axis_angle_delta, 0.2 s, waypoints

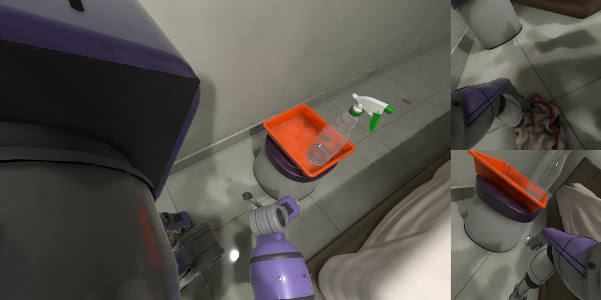R 472 95 229, 0 0 -100, 100 0 0, 96, tips 15 -12 123, 21 106 124, 4 106 125, -13 107 122. L 137 251 21, -23 -13 -96, -97 -6 24, 0, tips 16 -38 125, 22 -50 126, 8 -49 125, -13 -46 121. Head 60 58. Camera 241 59 870, 27 46 -85, 87 -50 0

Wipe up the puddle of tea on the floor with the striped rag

right position: 0.0 0.0 0.0
left position: -2.8 2.3 0.0; rotation: 0.00 0.00 1.00 4.0; thumb: 0.5 -4.2 -2.3; index: -0.4 2.6 -1.4; middle: -0.3 1.2 -0.7; ring: 0.0 0.0 0.0
head: 0.1 0.0
